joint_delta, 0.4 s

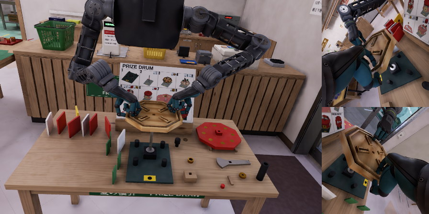R joints 5 19 -22 119 48 -78 -54, 426 -56 1035, 23 9 -97, 9 99 12, 10, tips 17 29 107, 18 64 108, 6 45 63, -10 42 56. L joints 41 73 -72 129 78 -33 -42, 375 156 1035, 24 -9 -97, -8 99 -12, 10, tips 19 -29 107, 22 -62 109, 6 -45 62, -10 -43 56. Torso joints 528. Base. Camera 1208 -11 1516, -88 9 -47, 5 99 10

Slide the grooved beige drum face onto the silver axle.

R481494501478493525474490t501513493i503485492m500500500r500500500 L484484488473496518481490t502487492i499517490m500500500r500500500
